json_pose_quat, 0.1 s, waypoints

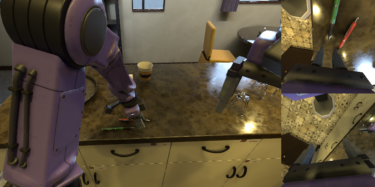R 357 32 349, 0 0 -100, 0 100 0, 94. L 428 345 33, 22 -22 -95, 70 71 0, 30. Camera 114 58 532, 57 53 -63, 68 -74 0
{"right": {"position": [0.357, 0.032, 0.349], "rotation": [0.001, 0.000, -1.000, 0.000], "gripper": 0.094}, "left": {"position": [0.428, 0.345, 0.033], "rotation": [0.145, 0.376, 0.914, -0.059], "gripper": 0.030}}

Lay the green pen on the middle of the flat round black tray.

{"right": {"position": [0.357, 0.033, 0.350]}, "left": {"position": [0.388, 0.378, 0.031], "rotation": [0.146, 0.373, 0.914, -0.059]}}
